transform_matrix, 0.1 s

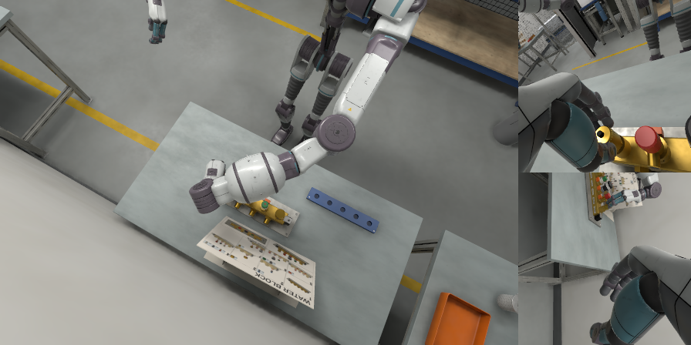R 417 -595 268, 40 -29 -87, 58 82 -1, 48, tips 22 24 153, 30 92 155, 6 92 154. L 748 -30 132, 0 -3 -100, 81 59 -1, 23, tips 22 -36 152, 34 -78 154, 8 -81 154. Camera 925 259 1219, -26 -15 -95, -56 83 2
right matrix: -0.712 0.577 0.400 0.417 0.497 0.817 -0.293 -0.595 -0.496 -0.010 -0.868 0.268; gripper: 0.048; thumb: 0.022 0.024 0.153; index: 0.030 0.092 0.155; middle: 0.006 0.092 0.154
left matrix: -0.589 0.808 0.002 0.748 0.808 0.589 -0.027 -0.030 -0.023 -0.014 -1.000 0.132; gripper: 0.023; thumb: 0.022 -0.036 0.152; index: 0.034 -0.078 0.154; middle: 0.008 -0.081 0.154

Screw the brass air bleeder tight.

right matrix: -0.712 0.577 0.402 0.417 0.497 0.817 -0.292 -0.596 -0.496 -0.008 -0.868 0.267
left matrix: -0.166 0.986 -0.002 0.749 0.986 0.166 -0.002 -0.032 -0.001 -0.002 -1.000 0.132; gripper: 0.009; thumb: 0.021 -0.061 0.144; index: 0.032 -0.066 0.150; middle: 0.008 -0.068 0.149
